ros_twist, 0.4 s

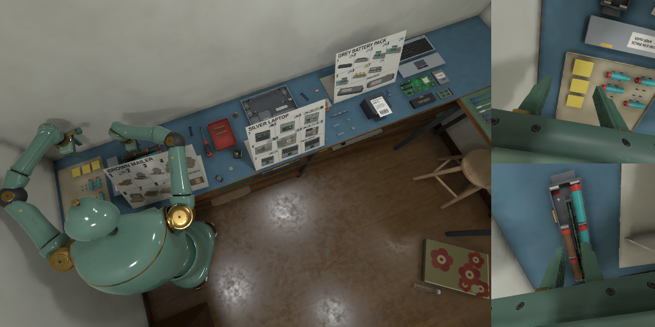R 563 -75 103, -1 0 -100, -100 -1 1, 23. L 618 190 171, 0 0 -100, -100 1 0, 61. Base. Camera -100 -482 1354, 29 -8 -95, -33 -94 -2

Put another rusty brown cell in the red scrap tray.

right_twist: {linear: {x: 0.017, y: 0.200, z: -0.007}, angular: {x: 0.00, y: 0.00, z: 0.00}}
right_gripper: {position: 0.023}
left_twist: {linear: {x: 0.000, y: 0.000, z: 0.000}, angular: {x: 0.00, y: 0.00, z: 0.00}}
left_gripper: {position: 0.061}
cmd_vel: {linear: {x: 0.000, y: 0.000}, angular: {z: 0.000}}
